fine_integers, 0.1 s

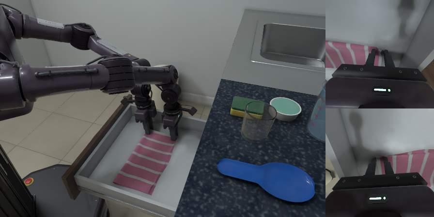R 600 -129 594, 2 -13 -99, -71 -70 7, 24. L 517 -49 595, 6 -18 -98, 71 70 -8, 25. Camera 250 -787 1348, 32 71 -63, 91 -42 -1
60016,-12867,59444,28008,-11604,1060,2358,51654,-4851,59504,11529,27784,-2116,2501

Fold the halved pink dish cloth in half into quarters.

59965,-12903,59233,27957,-11599,1060,1818,51755,-4844,59224,11511,27808,-2157,1812
